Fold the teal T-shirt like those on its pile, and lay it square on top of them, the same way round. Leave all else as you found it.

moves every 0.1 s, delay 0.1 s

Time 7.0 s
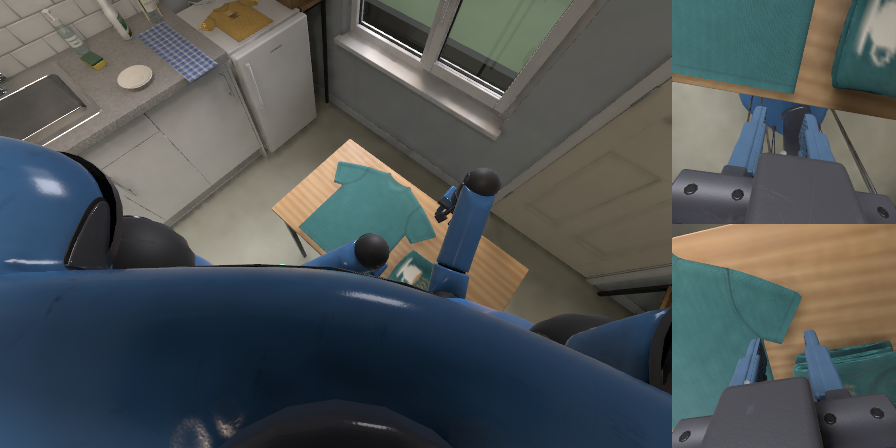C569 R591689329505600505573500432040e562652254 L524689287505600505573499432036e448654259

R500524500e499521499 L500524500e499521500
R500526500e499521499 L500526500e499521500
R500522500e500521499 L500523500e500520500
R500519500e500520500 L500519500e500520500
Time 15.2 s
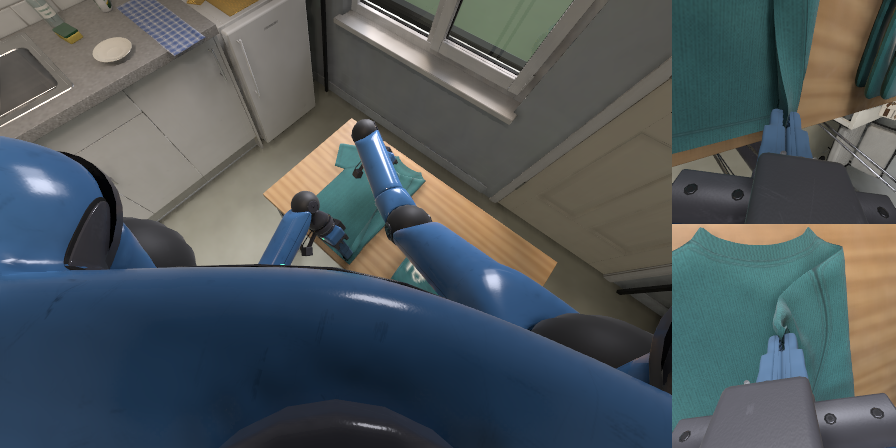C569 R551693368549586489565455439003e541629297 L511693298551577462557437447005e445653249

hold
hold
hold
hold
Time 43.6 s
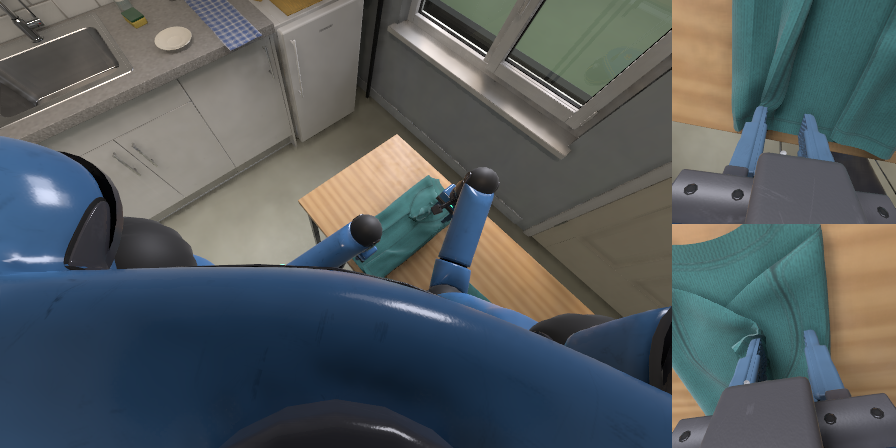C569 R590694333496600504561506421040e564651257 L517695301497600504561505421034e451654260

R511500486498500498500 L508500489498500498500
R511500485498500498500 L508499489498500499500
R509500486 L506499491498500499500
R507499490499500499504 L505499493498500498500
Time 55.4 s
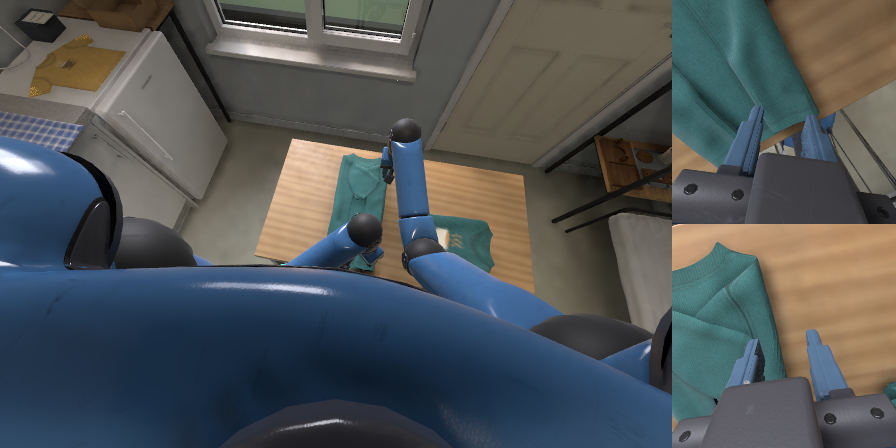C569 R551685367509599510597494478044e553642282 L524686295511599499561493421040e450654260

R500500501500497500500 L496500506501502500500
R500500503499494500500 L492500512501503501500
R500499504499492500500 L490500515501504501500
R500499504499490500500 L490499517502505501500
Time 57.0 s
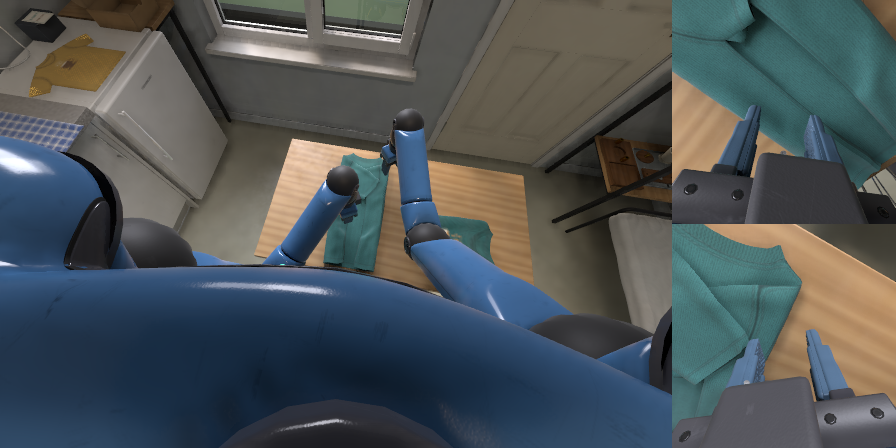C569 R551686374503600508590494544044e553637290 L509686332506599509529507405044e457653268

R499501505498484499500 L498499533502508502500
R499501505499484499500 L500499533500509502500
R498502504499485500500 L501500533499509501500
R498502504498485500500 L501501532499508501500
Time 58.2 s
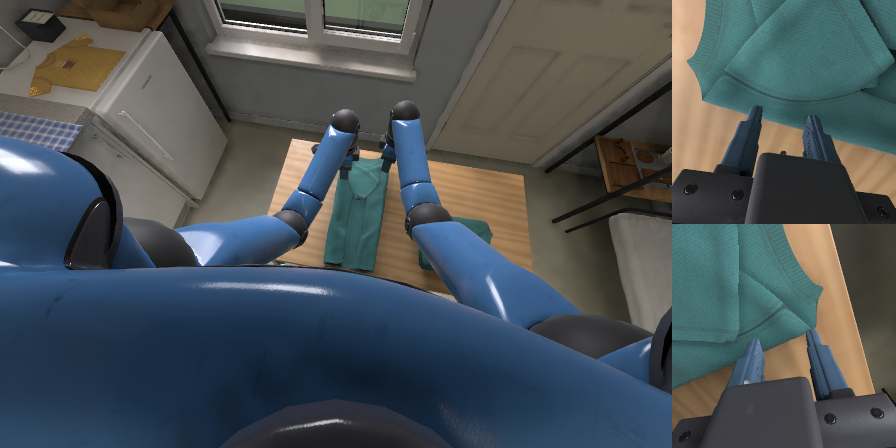C569 R548689380500600502543498590044e553629299 L509688373502600503493503400043e472641302

R498502502499490500500 L504503523499506501500
R498502502499491500500 L505504521499505501500
R498502502499492500500 L504503518499504501500
R498502501500493500500 L503501515499503500500
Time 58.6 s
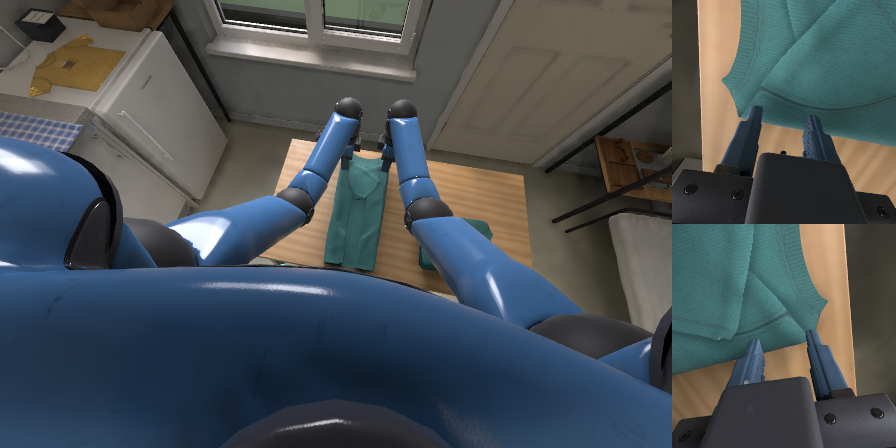C569 R547690381501600500526499596044e552627301 L511691385500600500483500401043e476633312

R499501500500496500500 L502500509500502500500
hold
hold
hold
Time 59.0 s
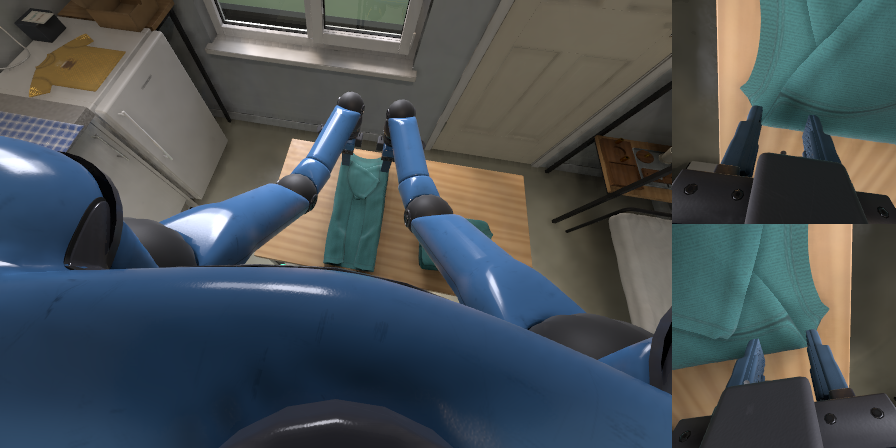C569 R547691382501600500520500598044e552626302 L512691389500600499480499402043e478628317

hold
hold
L501500500
R501499499
hold
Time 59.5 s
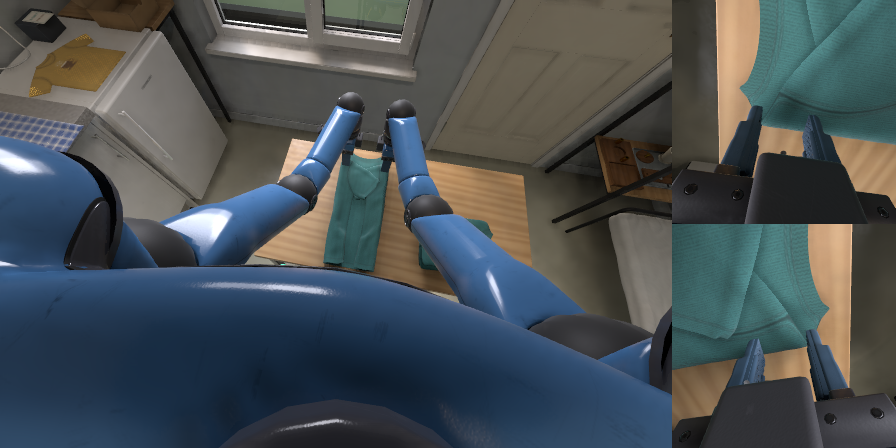C569 R547691382501600500520500598044e552626302 L512691389500600500480500402043e478628317

hold
hold
R499503500 L500502500
R499505500499500500503 L500504500
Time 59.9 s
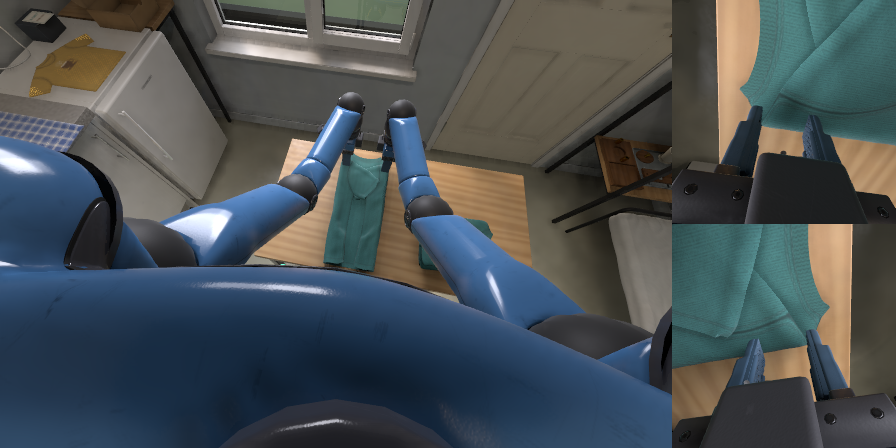C569 R547690382501600500520500598044e552626302 L512691389500600500480500402043e478628317

R500506500 L500506500499500500500
R500506501 L500507500499500500503
R500507501 L500507500
R499508501499500500493 L500507501499500500500
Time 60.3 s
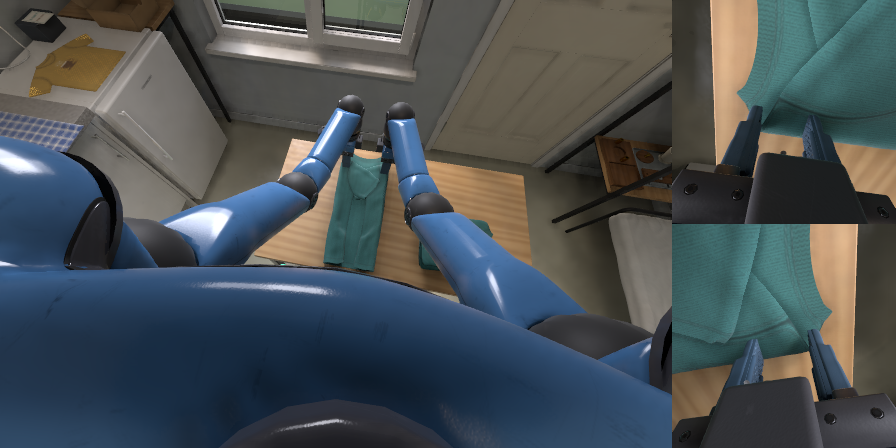C569 R547694382501600499520501598047e552625303 L512694389500600498480498402043e478627318

R499508500 L500508500499500500497
R500507501 L500508500
R500506501500500501500 L501507500
R501504501 L501505500
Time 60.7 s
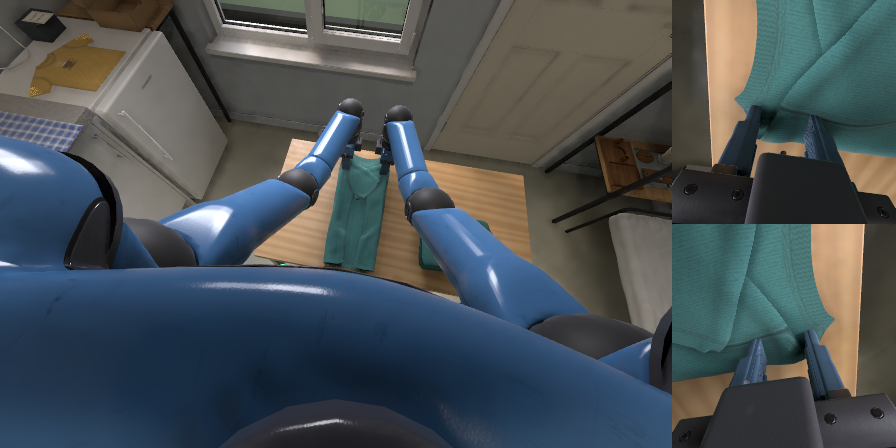C569 R547697382501600498520502598040e552623305 L512698389500600497480498402042e479626319

R501503500499500500500 L500505500500500500500
hold
hold
hold
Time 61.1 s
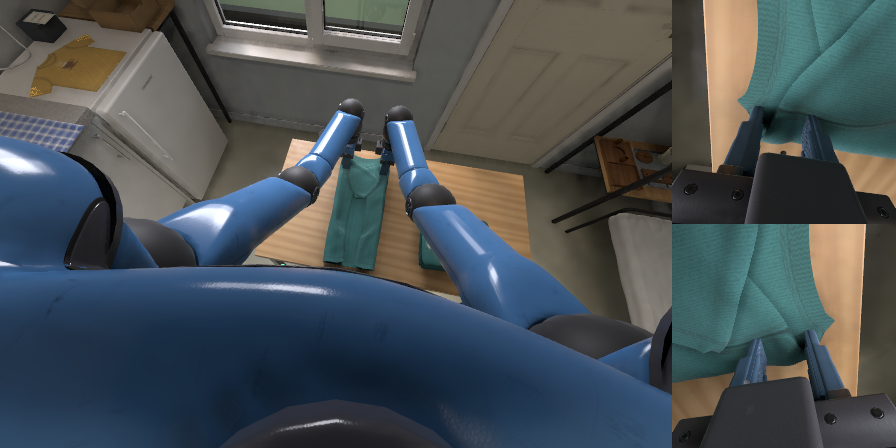C569 R547698383500600497520503598040e552621307 L513698390500600497480497402040e479625321

L500504500500500500500
hold
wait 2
R500502500500500500495 L500504500500500500495
hold
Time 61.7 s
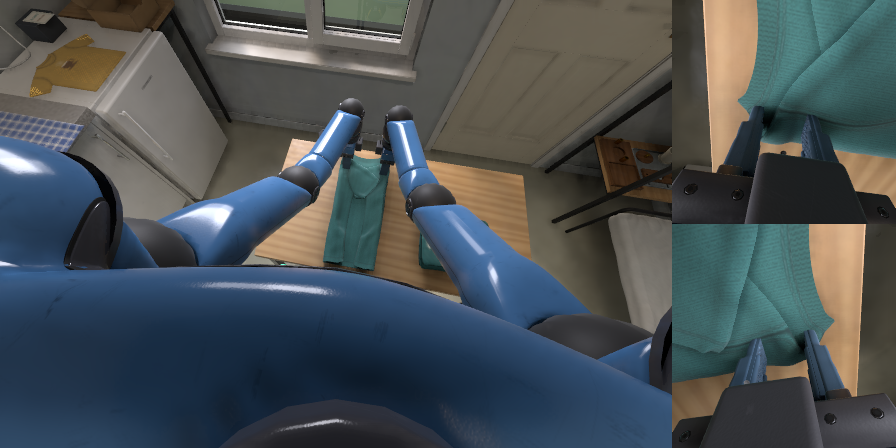C569 R547697383500600497520503598040e552621307 L513698390499600497480497402040e479625321

hold
hold
hold
R501502501
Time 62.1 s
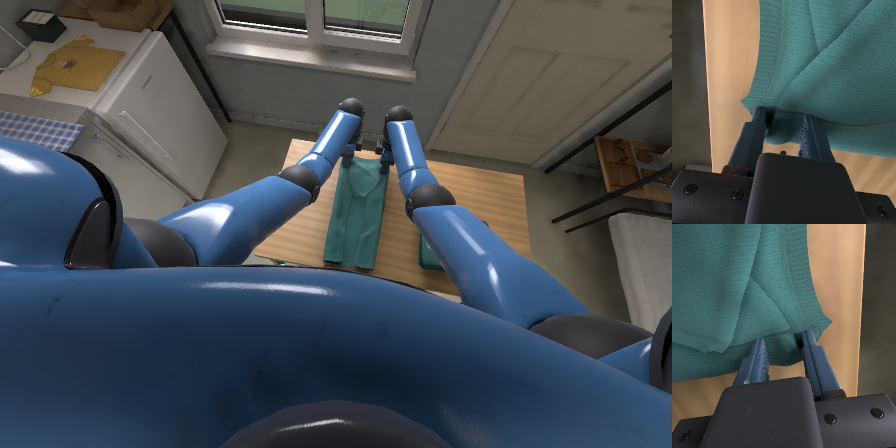C569 R547697383500600497520503598035e552621307 L513698390499600497480497402035e480625321

hold
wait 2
L500504500500500500497
L500504500500500500490
L500504500500500499490
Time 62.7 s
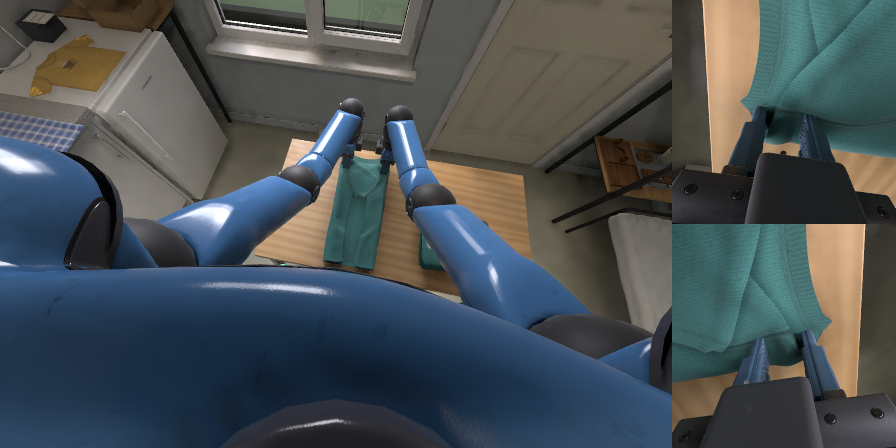C569 R547697383500600497520503598035e552621307 L513698390499600497480497402035e480624321

hold
L500504501501500500509
hold
hold
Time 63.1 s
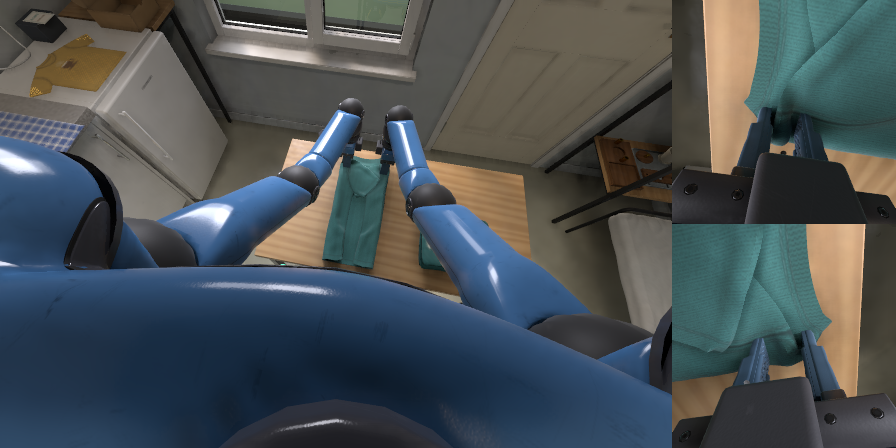C569 R547697383500600497520503598035e552621307 L513698390500600497480497402026e479625321

hold
hold
R500502500
hold
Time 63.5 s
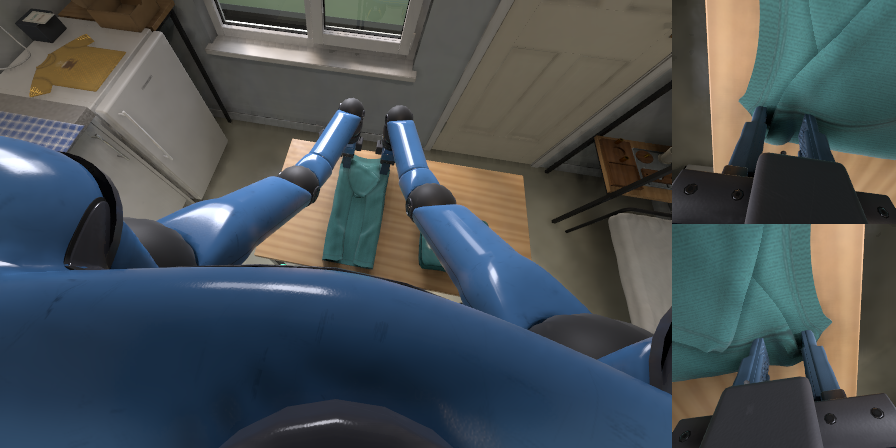C569 R547698383500600497520503598035e552621307 L513698390500600497480497402035e479625321

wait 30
R500502500500500500495 L499504499500500500495
R500502499 L499504498
R500502498500500500490 L499504497500500500490
R499502497 L499504497
R499503497500500500493 L498504497500500500495
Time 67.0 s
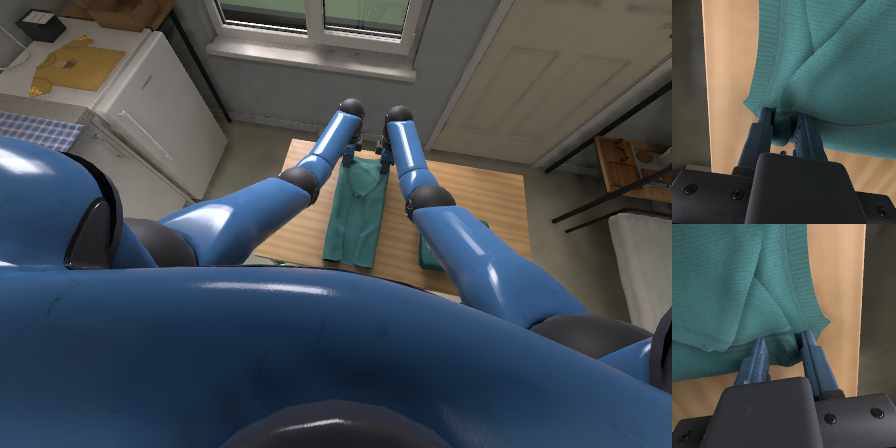C569 R547697383500600497520502598027e552622306 L513698389500600497480497402025e479626320

R499503497 L498504496
R499503497500500500495 L499504496500500500495
R500503496 L499504496
R500503496500500500494 L499504496499500500494
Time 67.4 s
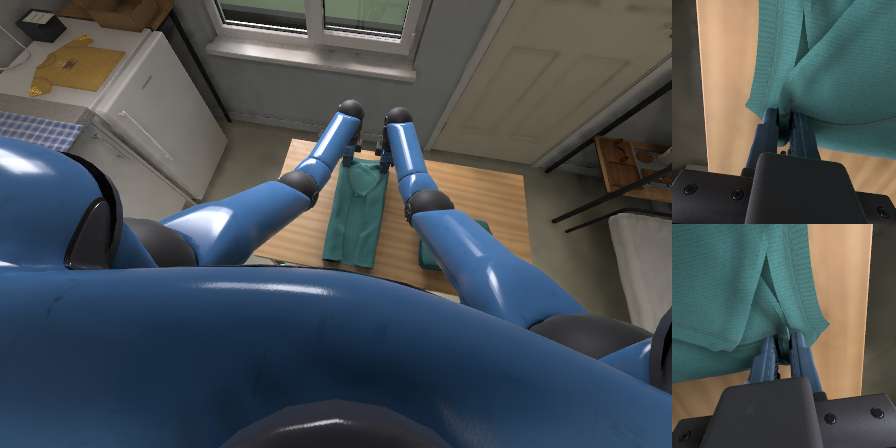C569 R546697381500600498520502598016e552624305 L512698388500600498480498402016e478627318

R500503496 L498504496
R500503496499500500497 L498504496500500500497
R499503496 L498504495
R499503496 L498505495
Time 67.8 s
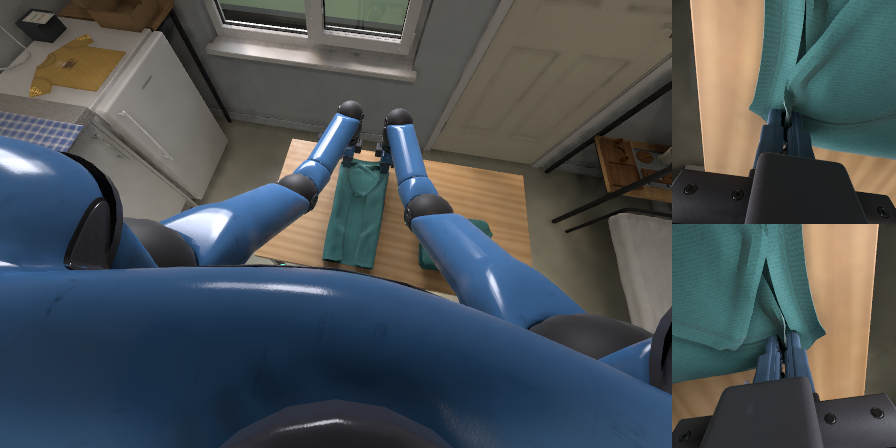C569 R546697380500600498520502598008e552626303 L512698387500600498480498402008e478628317

R500503496 L499504496
R500503496 L499504496
hold
hold
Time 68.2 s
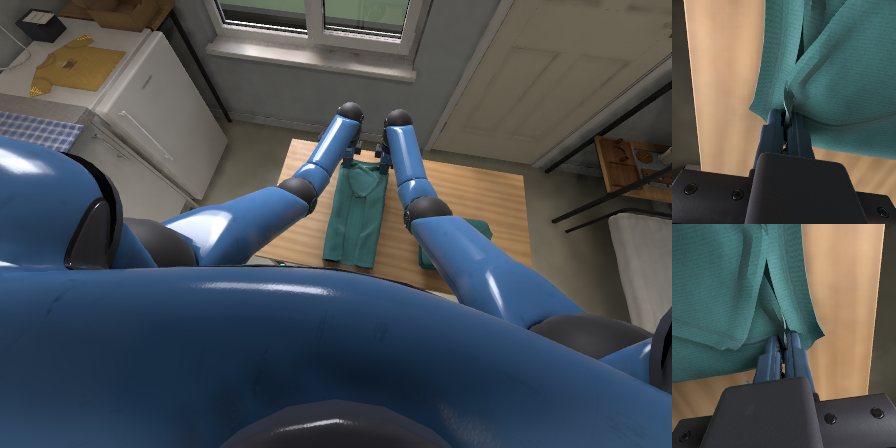C569 R546697379500600498520502598008e552627302 L512698386500600498480498402008e478630316

hold
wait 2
R500499497502500500500 L499499497501500500500
R499494496504500500500 L498494496503500499500
R499489494505500499500 L498489495505500498500
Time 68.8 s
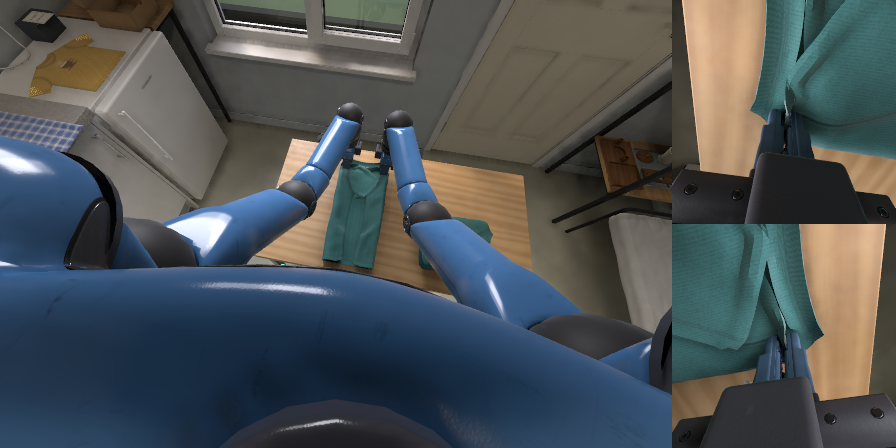C569 R546697378500600500520500598008e552628300 L512697385500600499480499402007e477631314

R499486492506500499500 L498485493506500498500
R498486491507500499500 L498485491507500498500
R498486490508500499500 L498486490507499498500
R498487487508500499500 L498487487507499498500
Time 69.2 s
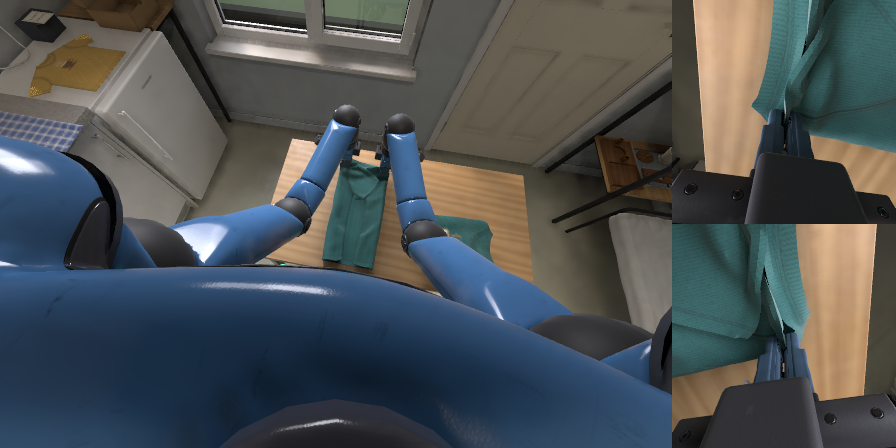C569 R545691375501599510520490597007e552636291 L511691382504600509480509402007e474637307

R496489484507500500500 L497488484507500498500
R495489480507500500500 L496490480507500498500
R495490478507500499500 L495492478507500498500
R496492476506500499500 L495493476506500498500
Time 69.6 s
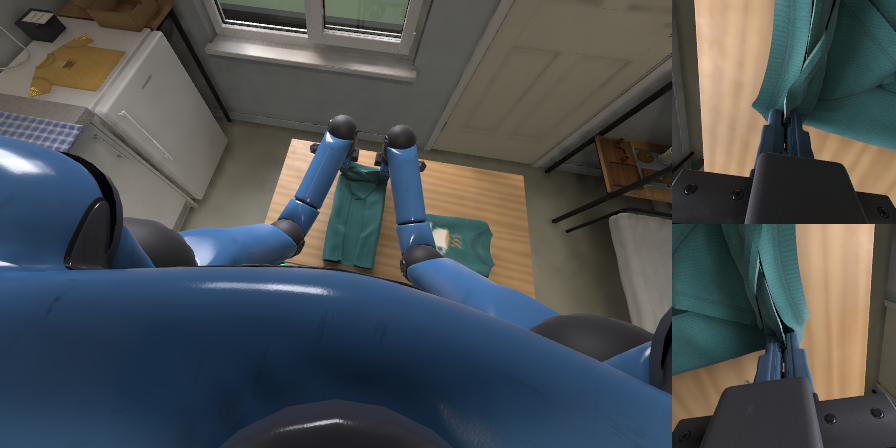C569 R543685367502598522520478596007e551643278 L509686374507598520481521404007e469644295

R495495475506500500500 L495495476506500498500
R495497475505500500500 L495496476505500498500
R496497475504501499500 L495496475504500498500
R496497475504501499500 L495497475504500499500
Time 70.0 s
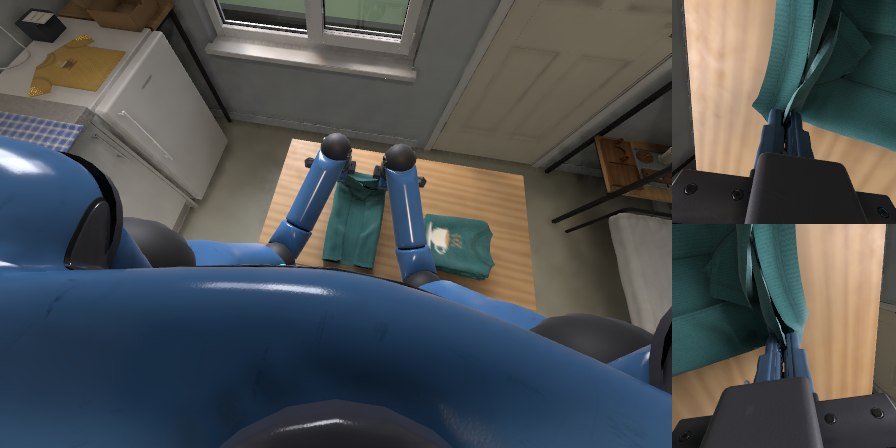C569 R541683357503595530520470593007e552649265 L507683364510595528482530406007e464650283

R495497475504500500500 L495498475504500499500
R495498476504500500500 L495498476504499499500
R496499478504500499500 L496498477503499499500
R497499480503500499500 L496499479503500499500
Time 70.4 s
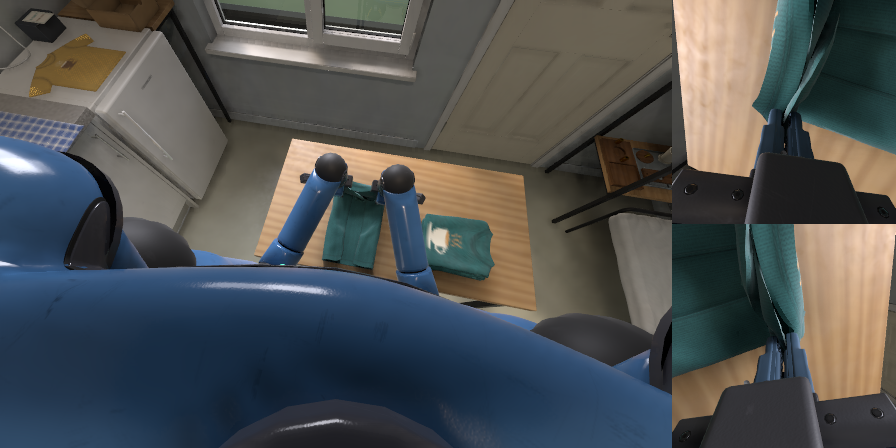C569 R539682346504593536520464591007e553652252 L505682353512593534484536408007e458653271

R497500482503500500500 L495500482503500499500
R496500484503500500500 L496501485502500499500
R496500487502500500500 L497501487502500500500
R498500492 L498500492
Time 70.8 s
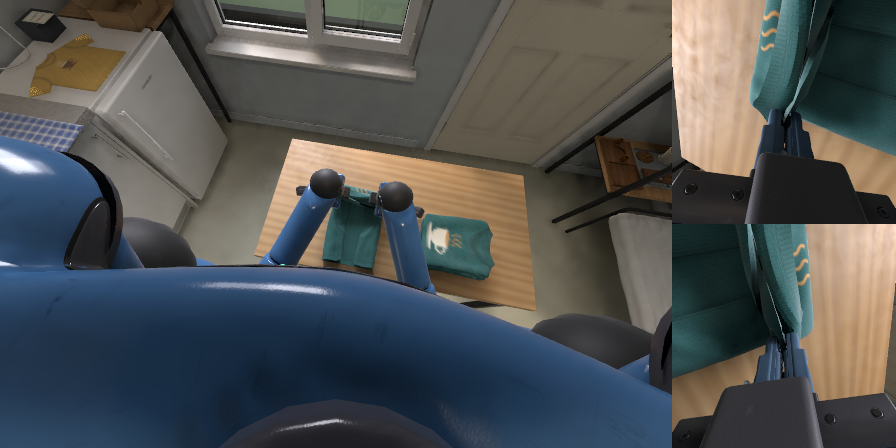C569 R537682338504591541520459589007e555654242 L503682345513592538484540410007e452654262

hold
hold
hold
hold
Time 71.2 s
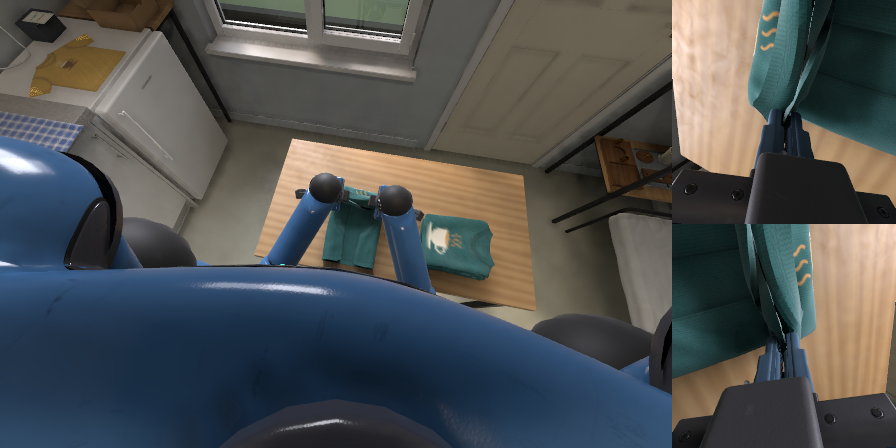C569 R537682337504591541520459589007e555654240 L503682344513591539484540410007e451654260

R499500495 L499500496
R498500491501500500500 L498500491
R498500488 L498500487501500499500
R498500486 L497501485
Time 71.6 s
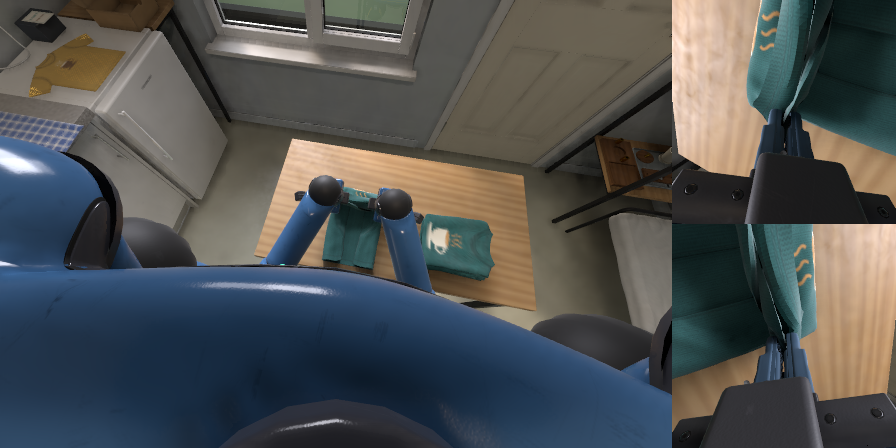C569 R537682334504591541520459589007e556654238 L502682342513591539484540410007e450654259

R497500484501500500500 L497500483501500500500
R496500483 L496500482501500500500
R496500481501500499500 L496501481501500500500
R496501480501501499500 L496501480501500500500
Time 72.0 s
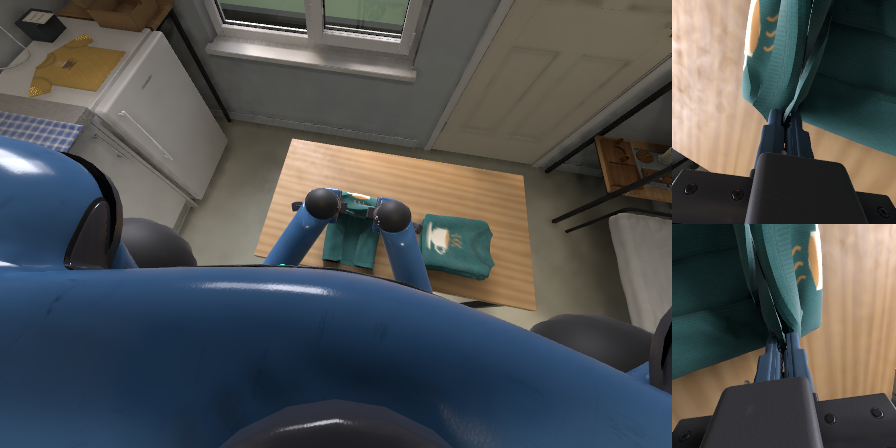C569 R535682327504590543520458588007e558654232 L501682334513591540484542411007e445653253

R496502479501500500500 L496501479501500500500
R496502478501500500500 L495502478501500500500
R496503478 L495503478
R496504478 L495504478
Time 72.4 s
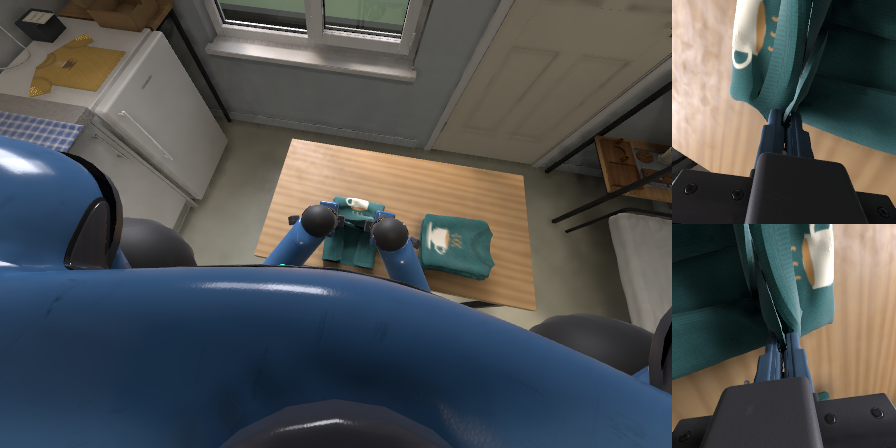C569 R533683318505590544520456588007e562652223 L499683325513590542484543411007e438652246

R496505478 L495506479
R496505479 L496506480
R496506481 L497506481
R496507483499500500500 L497507483
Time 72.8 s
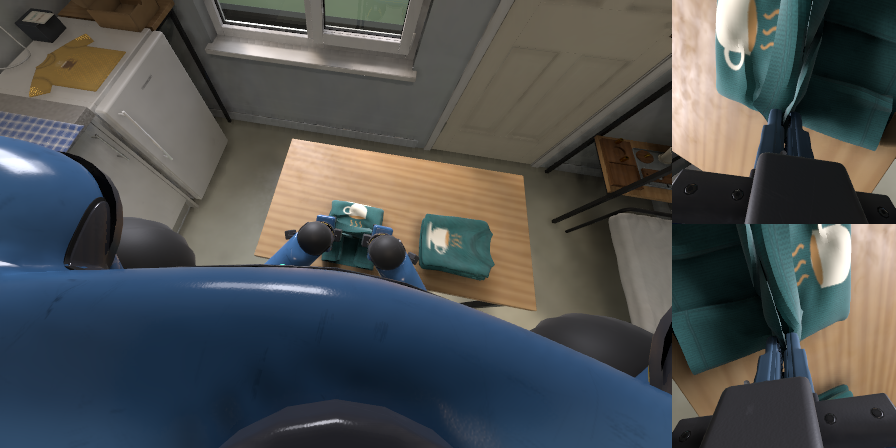C569 R532685308505590544520456588007e568651217 L497686316513590542484543411007e429649242

R497508485 L497509486499500500500
R498509488 L497509488
R498509490499500500500 L497509490499500500500
R498508492 L498508492
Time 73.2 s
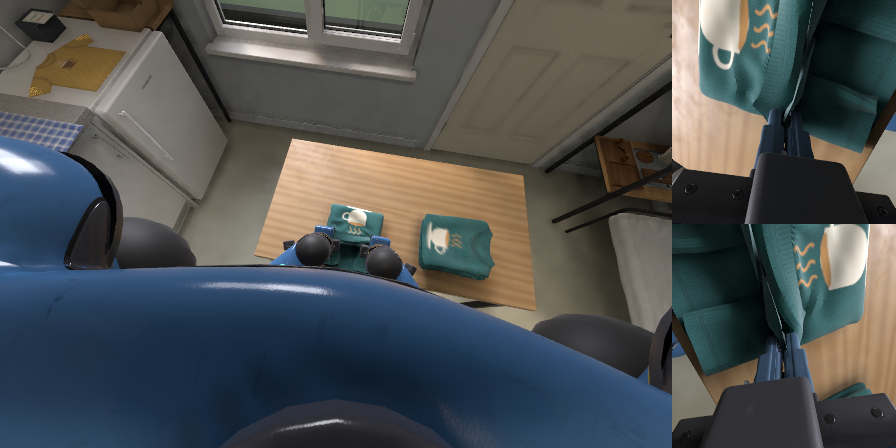C569 R530689302505590543520457588007e573649213 L496689310513590541484543411007e423647241

L499504495
hold
R501500500
L500500500
R500499500 L500499500
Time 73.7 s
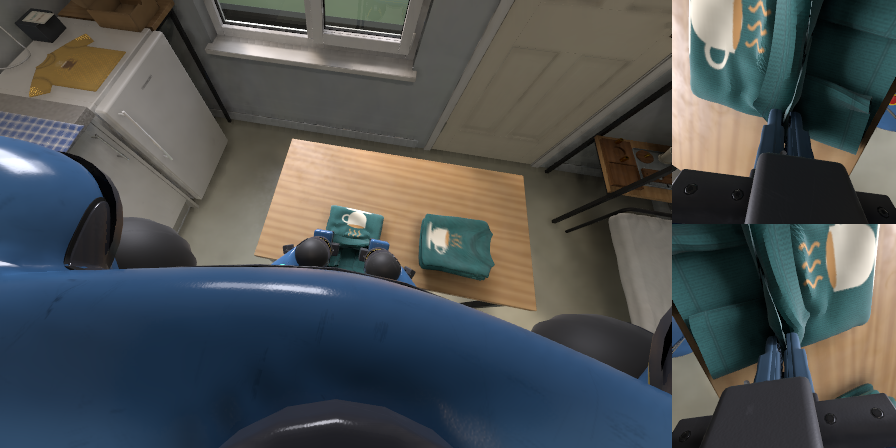C569 R530690301505590543520457588007e575648212 L495691308514590541484542411007e421646240

R500494500499500500500 L500494500499500500500
R500489501 L500489500
R501488502 L500487501499500501500
R501487501499500501500 L500487501
